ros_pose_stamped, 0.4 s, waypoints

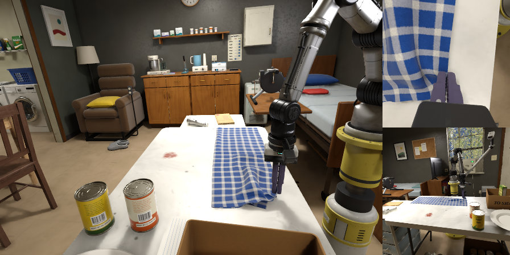R 322 167 31, 0 0 -100, -99 14 0, 2. Camera 476 694 419, 16 -93 -34, -99 -14 -6
pose: {position: {x: 0.3218, y: 0.1666, z: 0.0307}, orientation: {x: 0.656, y: -0.755, z: 0.002, w: 0.001}}
gripper: {position: 0.0019}

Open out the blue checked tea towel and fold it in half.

pose: {position: {x: 0.3238, y: 0.1671, z: 0.0682}, orientation: {x: 0.656, y: -0.755, z: 0.002, w: 0.000}}
gripper: {position: 0.0004}
